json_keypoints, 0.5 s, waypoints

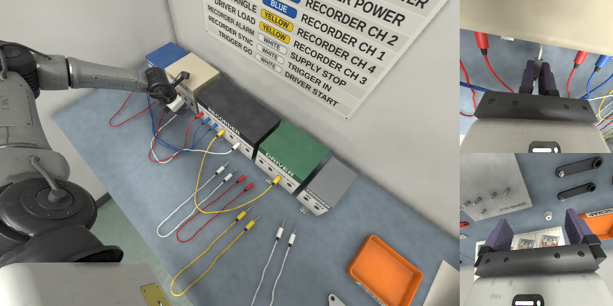R 356 -446 957, 0 0 -100, 0 100 0, 94. L 391 577 880, 27 2 -96, 9 -100 0, 12. Base. Head 50 62. Camera 201 49 1509, 30 36 -88, 77 -64 0
{"right": {"points": [355.6, -445.7, 1077.2, 355.6, -502.8, 957.2, 355.5, -388.8, 957.1]}, "left": {"points": [359.5, 574.3, 996.0, 392.8, 560.8, 880.3, 389.9, 593.2, 880.3]}, "base": [0.0, 0.0, 0.000], "head": [0.871, 1.081]}

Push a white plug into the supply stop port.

{"right": {"points": [355.6, -445.2, 1077.1, 355.6, -502.3, 957.1, 355.4, -388.3, 957.1]}, "left": {"points": [368.8, 574.1, 996.2, 400.8, 567.7, 880.3, 398.8, 587.7, 880.4]}, "head": [0.863, 1.079]}
